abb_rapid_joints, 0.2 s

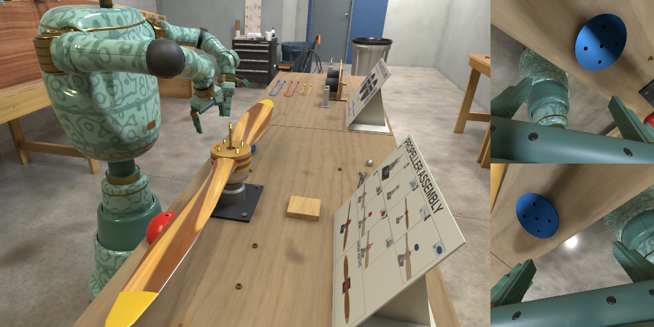R joints 96 9 -106 109 -116 64 112, 339 87 1016, 1 35 -94, -45 -84 -31, 110. L joints 66 75 -80 128 -115 75 56, 337 255 990, 1 -35 -94, 47 -83 31, 110. Torso joints 408. Base. Camera 753 -1037 1433, -22 87 -44, 97 25 0
T_ROB_R: MoveAbsJ [96.0,9.0,-106.2,109.2,-115.8,64.0,112.1], vmax, fine, tool0;
T_ROB_R: g_MoveTo 110.0;
T_ROB_L: MoveAbsJ [65.6,75.4,-80.1,127.7,-115.0,75.4,56.0], vmax, fine, tool0;
T_ROB_L: g_MoveTo 110.0;
Set_torso [407.9];
Set_base [0.0,0.0,0.0];

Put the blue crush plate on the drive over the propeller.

T_ROB_R: MoveAbsJ [90.1,4.8,-105.8,103.7,-121.3,68.8,135.5], vmax, fine, tool0;
T_ROB_L: MoveAbsJ [63.2,73.9,-81.1,126.2,-119.9,75.7,81.7], vmax, fine, tool0;
